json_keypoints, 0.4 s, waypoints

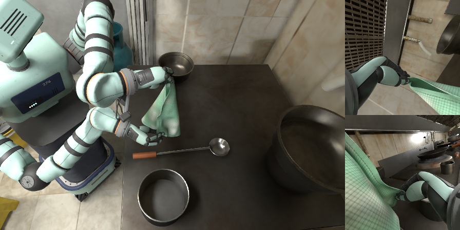R 626 160 1013, 41 80 -43, 91 -41 10, 0, tips 11 33 106, 18 40 105, 3 41 106. L 597 223 1207, 3 78 -63, -55 -51 -66, 0, tips 14 -35 105, 20 -41 105, 4 -36 104. Camera 845 -116 1613, -33 49 -81, 77 63 7
{"right": {"points": [577.1, 63.3, 1064.8, 617.3, 163.9, 1012.2, 635.5, 155.7, 1014.2], "thumb": [11.1, 32.6, 105.6], "index": [18.5, 40.4, 105.0], "middle": [3.0, 40.9, 106.2]}, "left": {"points": [593.2, 129.8, 1282.1, 591.7, 218.1, 1200.3, 602.6, 228.3, 1213.5], "thumb": [13.6, -35.1, 105.1], "index": [20.0, -41.3, 105.3], "middle": [3.7, -35.6, 103.9]}}

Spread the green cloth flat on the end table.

{"right": {"points": [587.7, 93.9, 1095.2, 632.7, 190.8, 1039.7, 650.6, 183.6, 1045.1], "thumb": [14.1, 54.4, 97.1], "index": [16.1, 28.4, 99.6], "middle": [4.2, 33.4, 102.5]}, "left": {"points": [569.8, 215.6, 1286.8, 594.1, 289.2, 1194.6, 606.8, 298.1, 1207.3], "thumb": [14.7, -53.3, 97.5], "index": [16.3, -29.4, 99.7], "middle": [4.1, -32.5, 101.9]}}
